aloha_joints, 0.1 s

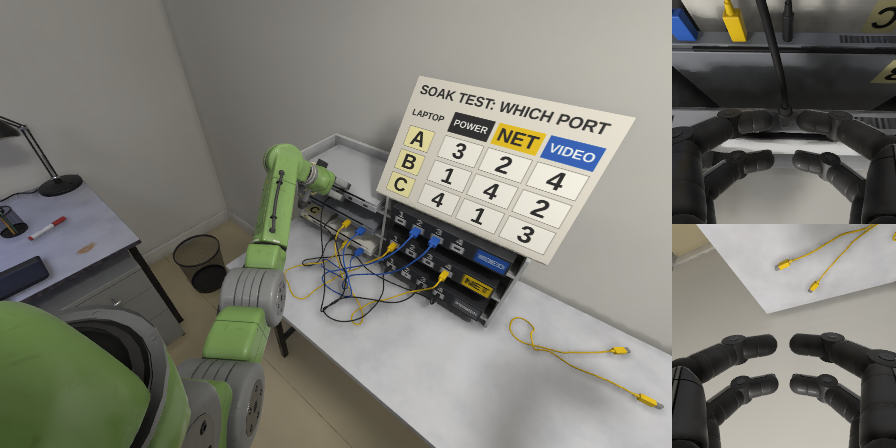R joints 26 -24 96 67 39 -126 -39, 507 -429 1101, 50 -35 -79, 57 82 0, 8, tips 18 -12 131, 18 12 131, -18 12 130, -18 -13 131. L joints 21 30 43 42 55 -90 -98, 772 337 1036, 71 -22 -67, 29 96 0, 16, tips 19 16 131, 18 -16 131, -18 -15 131, -18 16 131. Torso joints 682. Base. Head 25 41. Camera 110 36 1537, 68 32 -66, 42 -91 0
[0.364, 0.522, 0.750, 0.741, 0.957, -1.577, -1.710, 0.13, 0.019, 0.016, 0.131, 0.018, -0.016, 0.131, -0.018, -0.015, 0.131, -0.018, 0.016, 0.131, 0.450, -0.426, 1.668, 1.178, 0.677, -2.198, -0.683, 0.07, 0.018, -0.012, 0.131, 0.018, 0.012, 0.131, -0.018, 0.012, 0.130, -0.018, -0.013, 0.131, 0.682, 0.000, 0.000, 0.000, 0.434, 0.721]

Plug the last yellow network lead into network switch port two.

[0.365, 0.512, 0.757, 0.748, 0.960, -1.583, -1.707, 0.13, 0.019, 0.017, 0.131, 0.018, -0.016, 0.131, -0.018, -0.015, 0.130, -0.018, 0.015, 0.131, 0.450, -0.427, 1.668, 1.178, 0.677, -2.198, -0.683, 0.07, 0.018, -0.012, 0.131, 0.018, 0.013, 0.130, -0.018, 0.011, 0.130, -0.018, -0.013, 0.131, 0.682, 0.000, 0.000, 0.000, 0.433, 0.722]
